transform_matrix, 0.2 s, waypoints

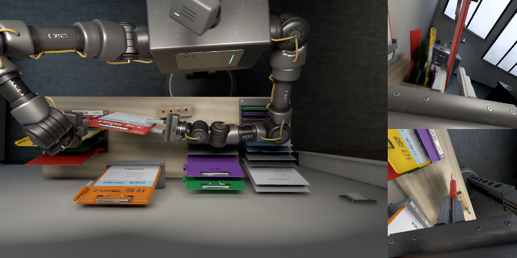R 315 -449 1218, -25 5 -97, -95 20 25, 3. L 326 -246 1111, -20 -98 2, -95 20 25, 22. Base. Camera 391 -56 2106, -4 -1 -100, 6 100 -1
right matrix: -0.208 -0.946 -0.249 0.315 -0.978 0.201 0.052 -0.449 0.001 0.254 -0.967 1.218; gripper: 0.003
left matrix: 0.252 -0.946 -0.202 0.326 -0.037 0.199 -0.979 -0.246 0.967 0.255 0.015 1.111; gripper: 0.022
base: 0.000 0.000 0.000

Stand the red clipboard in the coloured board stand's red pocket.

right matrix: -0.210 -0.946 -0.248 0.315 -0.978 0.200 0.064 -0.448 -0.011 0.256 -0.967 1.219; gripper: 0.000
left matrix: 0.261 -0.943 -0.206 0.326 -0.042 0.202 -0.979 -0.246 0.964 0.264 0.013 1.111; gripper: 0.024
